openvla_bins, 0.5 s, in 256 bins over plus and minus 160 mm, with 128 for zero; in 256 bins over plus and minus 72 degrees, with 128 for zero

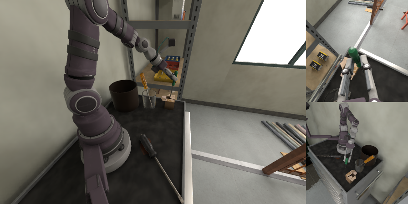R 90 -112 466, 67 44 59, 42 43 -80, 15. Camera 1360, 0 -79 -61

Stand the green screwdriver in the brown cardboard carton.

134 141 145 169 148 154 0
